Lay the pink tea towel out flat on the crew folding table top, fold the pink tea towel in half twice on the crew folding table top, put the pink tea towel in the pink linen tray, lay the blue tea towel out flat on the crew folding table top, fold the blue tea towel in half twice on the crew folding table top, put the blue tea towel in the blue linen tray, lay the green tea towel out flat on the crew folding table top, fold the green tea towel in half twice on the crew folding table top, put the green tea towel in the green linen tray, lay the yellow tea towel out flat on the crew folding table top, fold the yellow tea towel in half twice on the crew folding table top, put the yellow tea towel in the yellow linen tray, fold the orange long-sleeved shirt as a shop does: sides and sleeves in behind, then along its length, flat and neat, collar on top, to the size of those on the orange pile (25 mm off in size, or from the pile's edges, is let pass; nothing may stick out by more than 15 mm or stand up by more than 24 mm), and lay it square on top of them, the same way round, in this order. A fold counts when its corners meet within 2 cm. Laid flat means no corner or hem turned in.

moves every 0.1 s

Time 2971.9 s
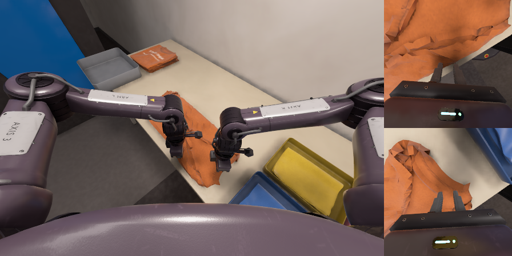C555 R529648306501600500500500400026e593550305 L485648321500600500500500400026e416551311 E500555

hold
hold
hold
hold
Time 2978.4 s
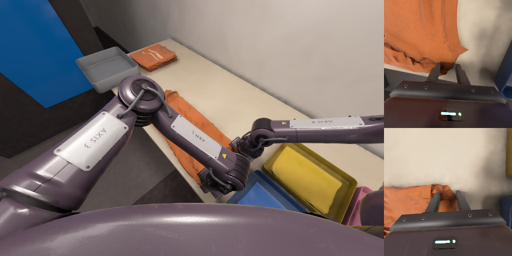C555 R556658327508594534563522425040e612551289 L515659290486597517563523425038e471553309 E500555

R499502499500500501495 L499500500500500500495
hold
hold
R499502499501500500505 L499499499500500500505
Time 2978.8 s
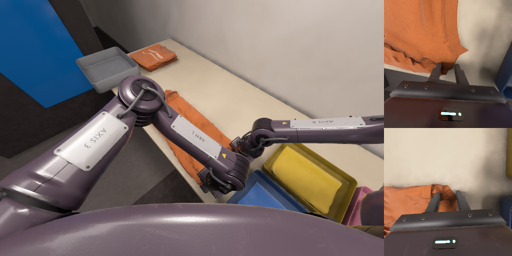C555 R557658327508594534563522425039e612551289 L515659290486597517563523425033e471553309 E500555

hold
hold
R498502501500500501495 L499500500500500500495
hold
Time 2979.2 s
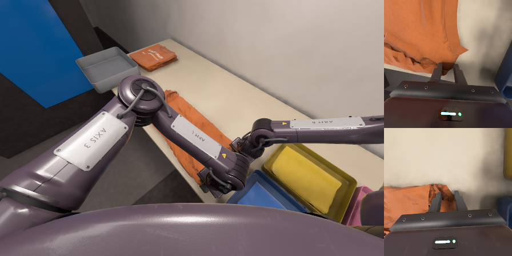C555 R557659327508594533563521425031e612551289 L515659290485597517563523425028e470553309 E500555

R496502503501500501494 L498501500500500500495
hold
R497502503501500501494 L498500501500500500496
L498500501
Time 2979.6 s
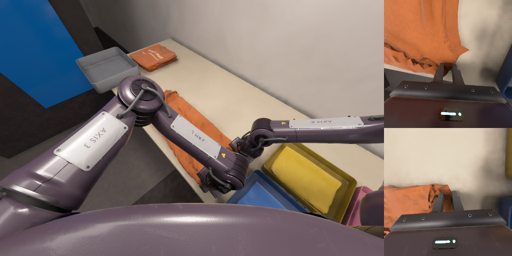C555 R556659327508594533563521426021e612551289 L514659290485597517563523425019e470553309 E500555

R497502503501500501494 L498500501500500500495
R497502503
R497502503502501501496 L499500501500500499495
R497502502 L498500501
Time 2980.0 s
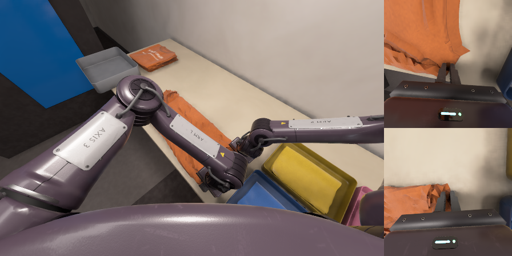C555 R556659328508594534563521425011e612551290 L514659291486597517563522425009e469553309 E500555

R496502503501500501496 L498500501500500500497
hold
R498502502501500500495 L499501501
L499501500
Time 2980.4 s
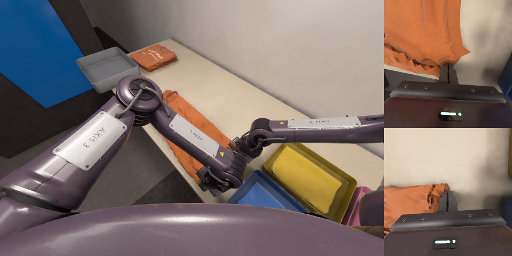C555 R556659328508594534563521426002e611552290 L514660291485597517563523425001e469554310 E500555

R497502503 L498500500
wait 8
L499501500
L499501501
hold
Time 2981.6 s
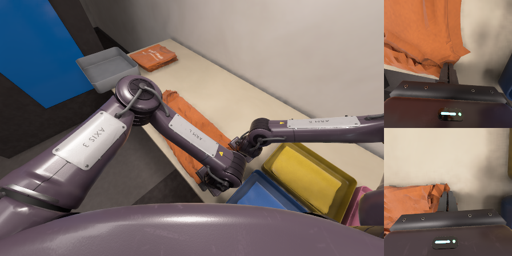C555 R556659328508594534563521425002e611552291 L513660292486597517563522425001e469554310 E500555

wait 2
L499499500
L499497499500500500508
L498493498
L498489498500500500522
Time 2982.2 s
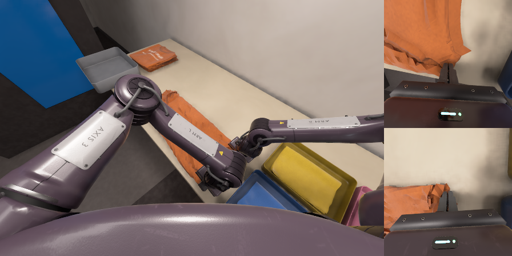C555 R556659328508594534563521425002e611552290 L513658291486597517563522425001e468553310 E500555

L496487498
L495486497500500500536
L496486497
L495488498500500500510
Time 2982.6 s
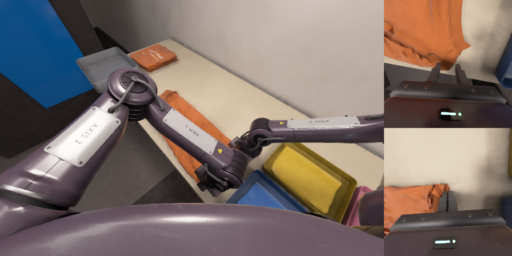C555 R556659328508594534563521425002e611552290 L512653291486597517563522425036e466550311 E500555

L496491498
L497495499
hold
L499499500
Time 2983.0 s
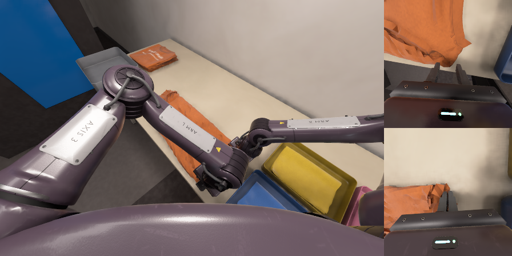C555 R556659328508594534563521425002e611552290 L511650290486597517563522425040e465548311 E500555

hold
hold
L499503500499500499500
L500507500497500497503
L500512500494500495500
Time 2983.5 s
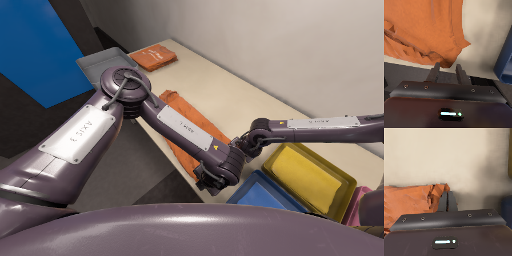C555 R556659328508594534563521425002e611552290 L511652290488598514563518425040e463549312 E500555

L500516500493500494500
L500515500495500495500
L500512500497500497496
L500509500
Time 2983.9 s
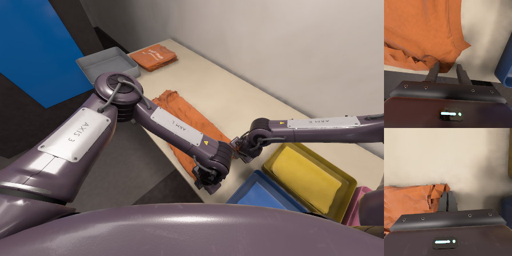C555 R556659328508594534563521425002e611552290 L512658290494600507564509424043e457553313 E500555

R497503503 L500507500e503501499
L500505499500500500505
L500503500
L499502500
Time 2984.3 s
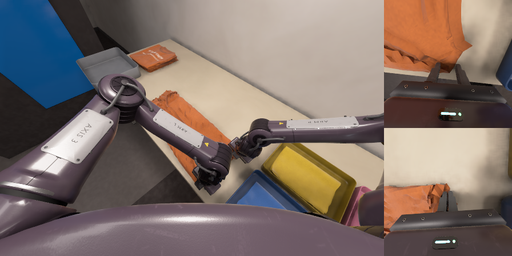C555 R556660328508594534563521425002e611552291 L512660290494600507564510424038e458555313 E500555

hold
hold
L499501500499500499495
hold
L499501499500500500495
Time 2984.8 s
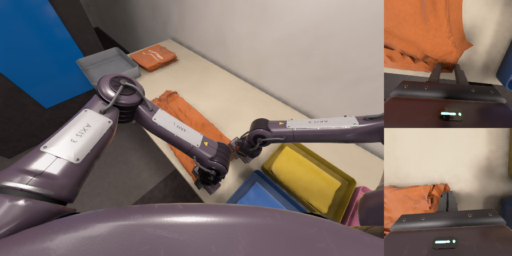C555 R556660328508594534563521425002e611552291 L512660291494600507564509424033e458555313 E500555

L499501499500500500500
L499501500499500499495
hold
L498502500500500500494
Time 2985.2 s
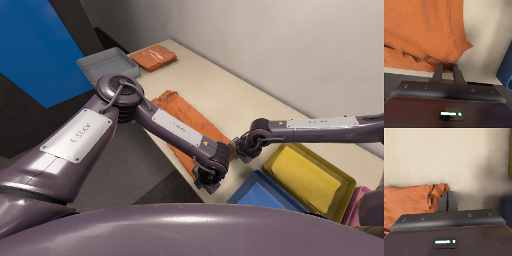C555 R556660328508594534563521425002e611552291 L512660291494600507564509424024e458554313 E500555

L498502500500500500500
L498502500499500500495
L498502501
L498502501500500499495
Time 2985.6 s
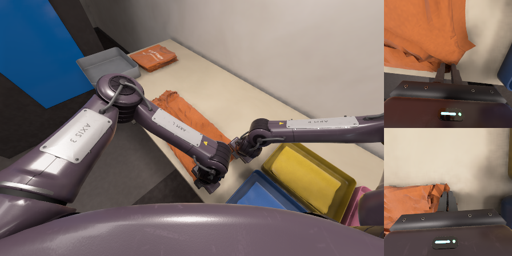C555 R556660328508594534563521425002e611552291 L511660291494600507564509424014e457554313 E500555

hold
L498503500499500500497
L498503501
L498502501
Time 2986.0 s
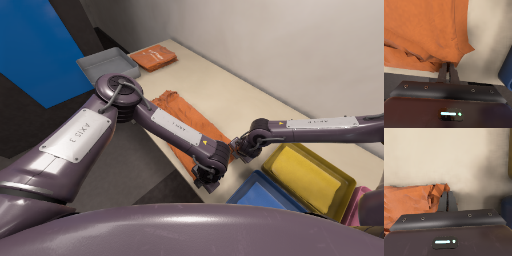C555 R556660328508594534563521425002e611552291 L511660292494600507564509424006e457554313 E500555

L497502501
hold
L497503501
hold
